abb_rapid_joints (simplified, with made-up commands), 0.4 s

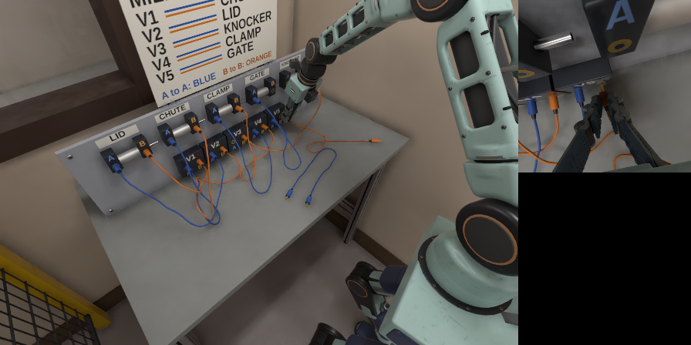R joints 33 41 7 88 6 29 -24, 626 -283 875, 39 -6 -92, -16 -99 0, 12. Torso joints 304. Camera 179 384 1420, 46 -51 -72, -77 -64 -4
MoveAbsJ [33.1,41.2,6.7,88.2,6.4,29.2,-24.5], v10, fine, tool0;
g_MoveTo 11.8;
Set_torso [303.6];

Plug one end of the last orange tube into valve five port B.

MoveAbsJ [32.1,43.6,6.1,83.4,6.1,31.6,-23.6], v50, fine, tool0;
g_MoveTo 0.0;
